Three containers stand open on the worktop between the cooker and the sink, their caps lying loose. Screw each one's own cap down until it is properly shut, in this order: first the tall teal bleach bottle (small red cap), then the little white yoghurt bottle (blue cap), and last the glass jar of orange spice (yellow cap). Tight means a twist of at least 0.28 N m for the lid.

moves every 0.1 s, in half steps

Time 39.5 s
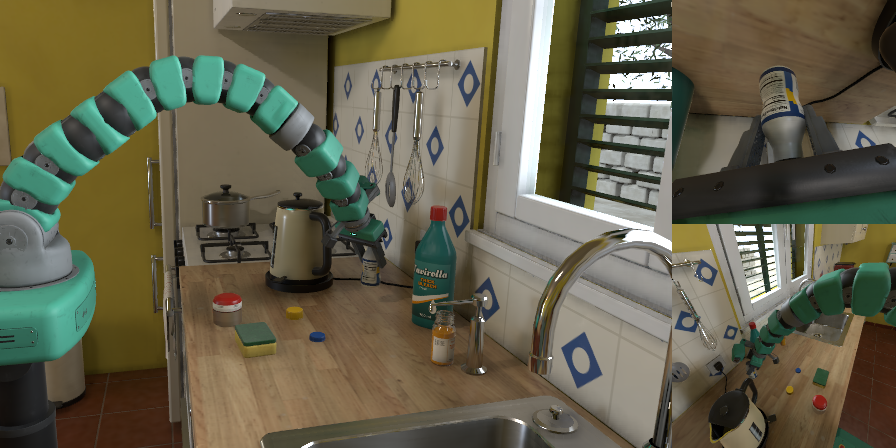C512 R525596588535584542426497567044e460499546

R442482432490540515500
R441482431491544513500
R440488428489548512500
R445486428489550509500
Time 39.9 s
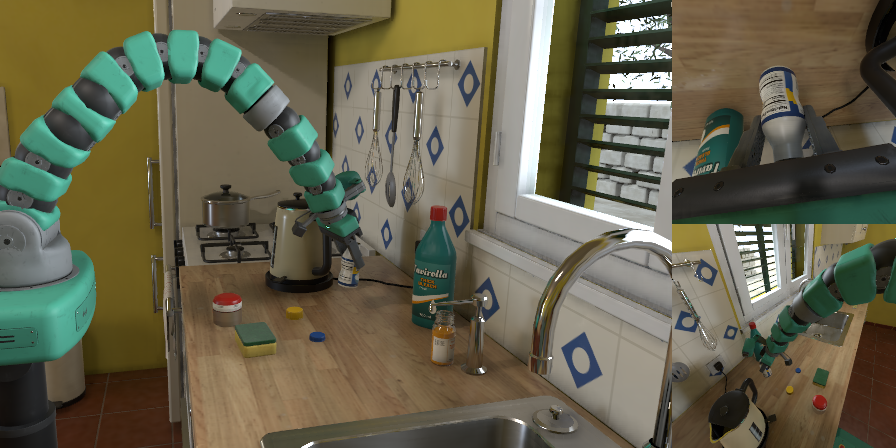C512 R512593573537589526451495587044e448489548

R441490426490554508500
R443488425491556503500
R440492425489556502500
R443492427488556499500
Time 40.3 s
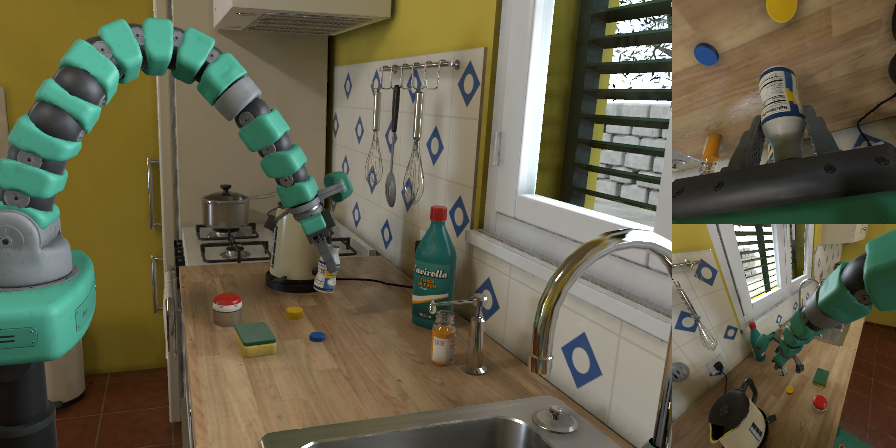C512 R499592558540591506488499599044e433485556

R440492425491556496500
R441494426493554493500
R443494427492552490500
R442494429492550490500e429540551
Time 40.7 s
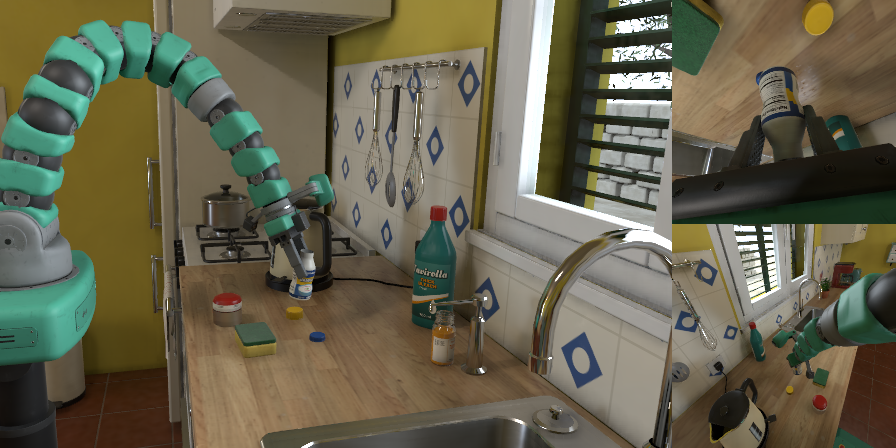C512 R487591543543589486528502596044e419488564

R442496429493546488500
R442500432492540487500
R442506432492536487500
R445510438493532488500
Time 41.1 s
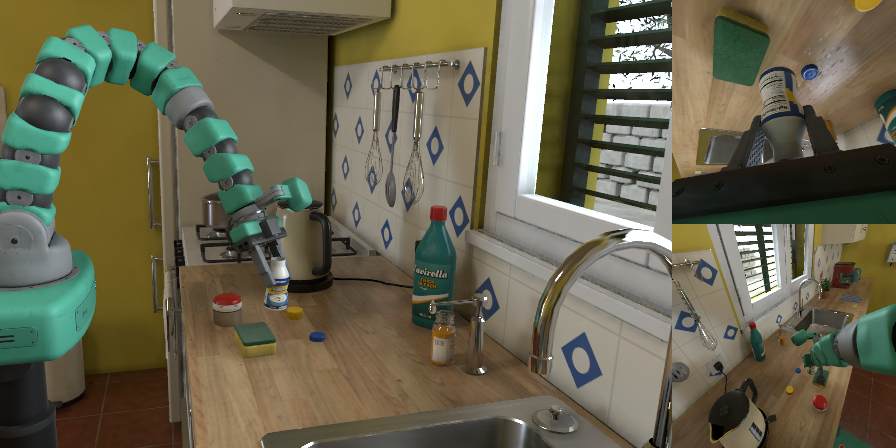C512 R474592528544584470555501583044e409493569

R463512455497520493500
R482508480498508496500
R491506489498504499500
R491506492
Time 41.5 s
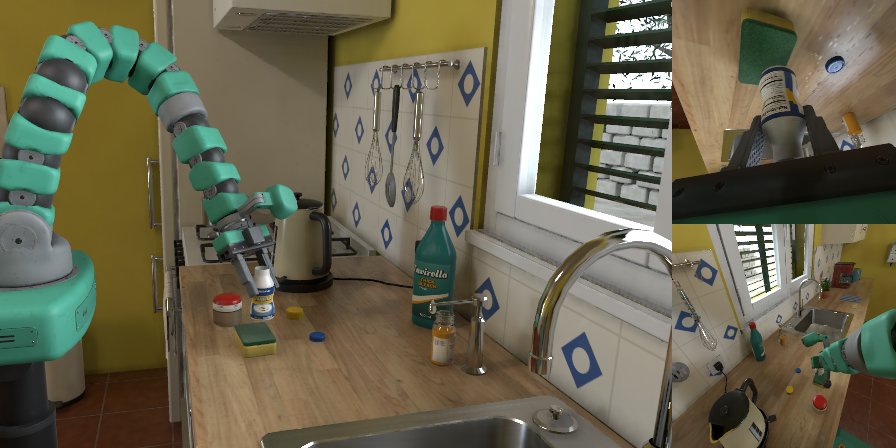C512 R469595522544582464563500578044e409493568

R492508490500502500500
R495508497501500498500
R499508502502500497500e539472454
R490508493498502499500e552466431
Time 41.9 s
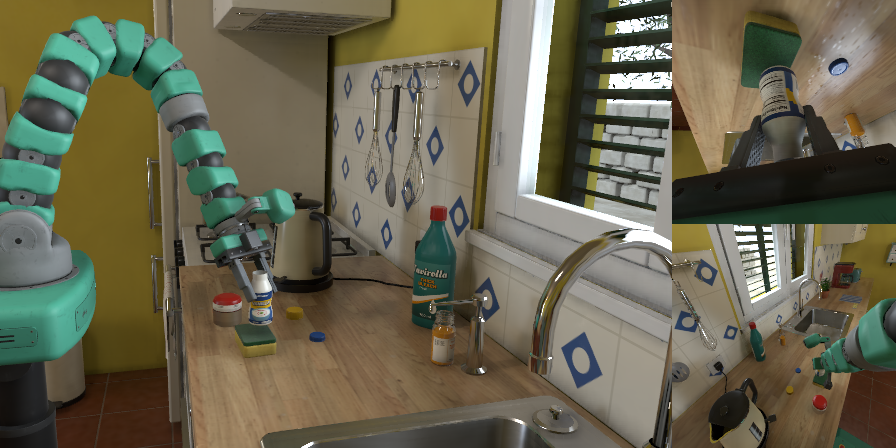C512 R468597521545582465563498577044e414490563

R484510484496504502500e543480440
R485514490498504503500e527500470
R493514495e514514500
R498512496499502502500e507516512
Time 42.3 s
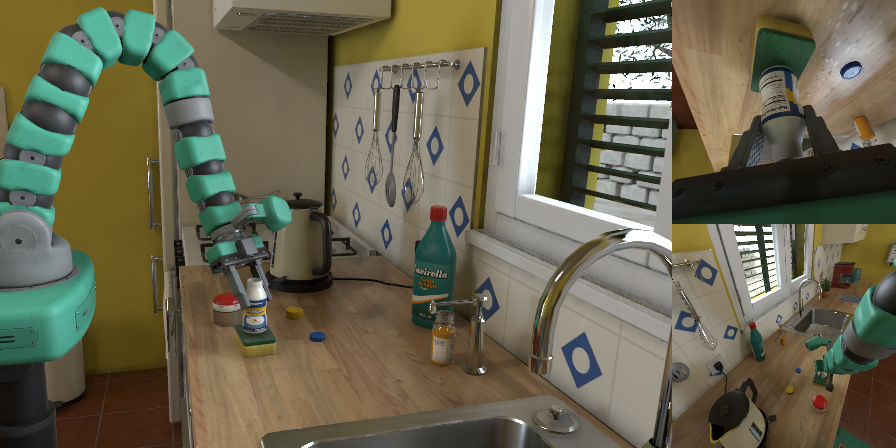C512 R466600519543582462566501575044e421489555

R497506498e502512511
Re499504504
hold
hold
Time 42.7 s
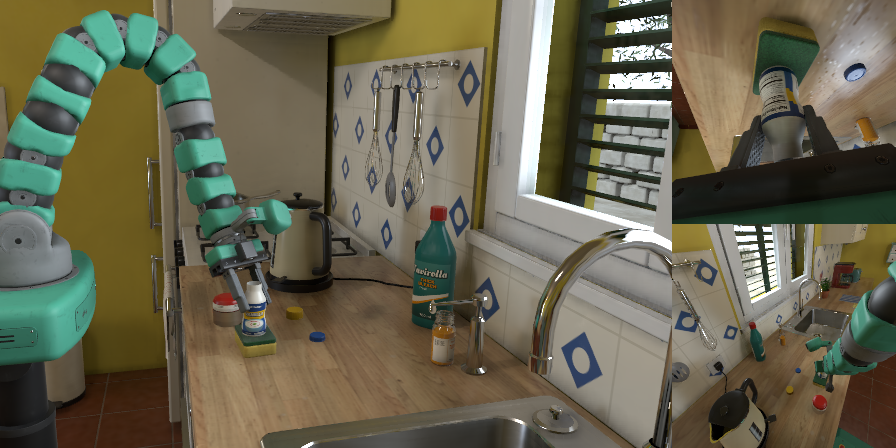C512 R465601518542582461566502575044e421490557

R500496500501512498500e508498498
R499498502501522498500e527492478
R497502501500520500500
R497502498498516499500
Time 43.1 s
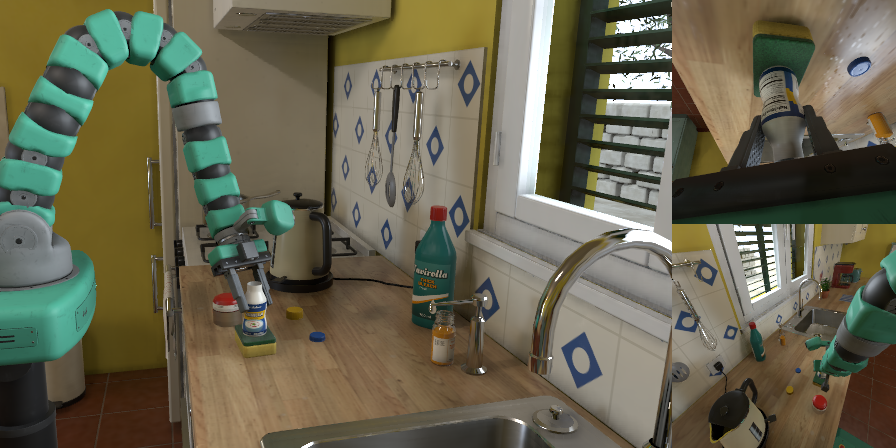C512 R465602518537582457575501567044e426489552

R497500501498508499500
R500502500499502502535
R500500500
hold
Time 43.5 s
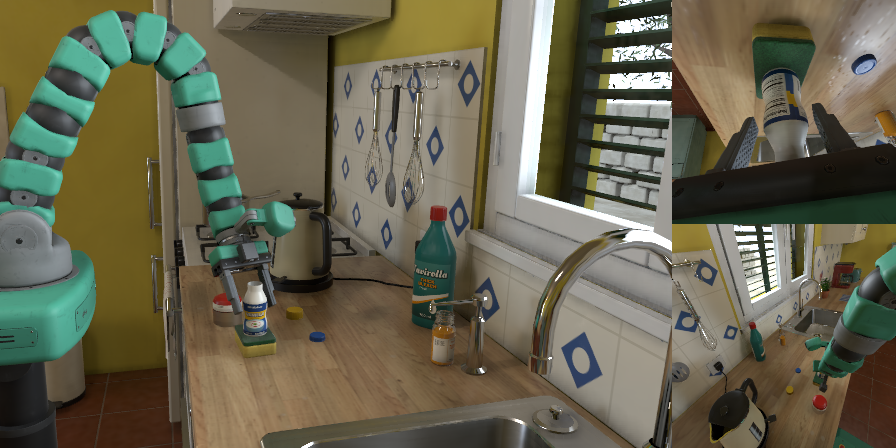C512 R465602518535582455577502564079e428489551

hold
hold
hold
hold
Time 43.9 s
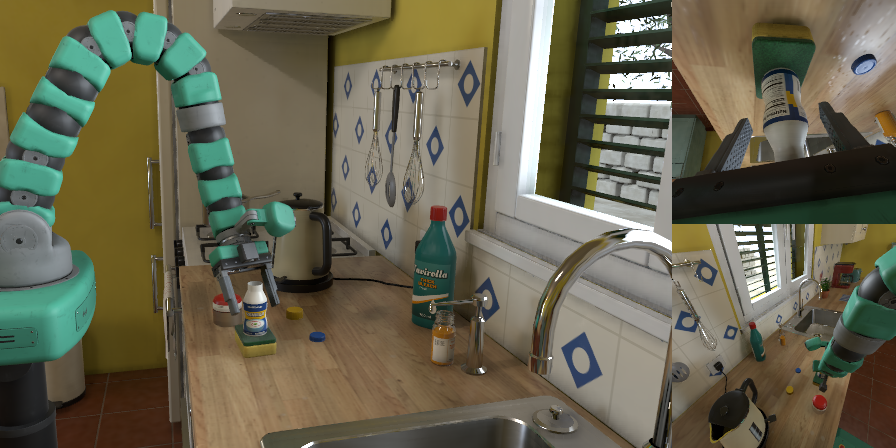C512 R465602518535582455577502564079e428489551

R500474500501498496500
R504446501503496492500
R509418504505494486500e446438473
R517406504506490485500e438432467
